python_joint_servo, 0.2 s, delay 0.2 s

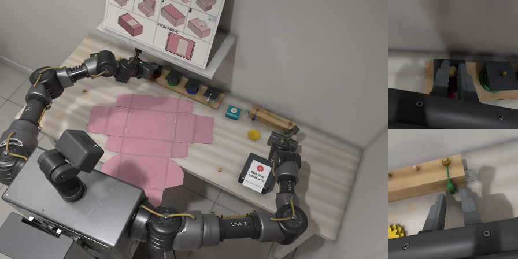R joints 69 67 -80 88 -32 -23 -80, 675 -528 809, 76 -6 -64, -8 -100 0, 25. L joints 76 24 -75 81 -43 -40 -77, 766 118 857, 77 -22 -60, -27 -96 0, 14. Torso joints 605. Camera -146 -412 2138, 46 16 -87, 38 -93 3
right.servo_j([1.210, 1.165, -1.389, 1.534, -0.550, -0.406, -1.396])
right.gripper.move(0.025)
left.servo_j([1.320, 0.427, -1.313, 1.405, -0.749, -0.692, -1.348])
left.gripper.move(0.014)
torso.move(0.605)

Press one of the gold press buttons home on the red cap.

left.servo_j([1.315, 0.430, -1.317, 1.406, -0.739, -0.693, -1.353])
left.gripper.move(0.000)
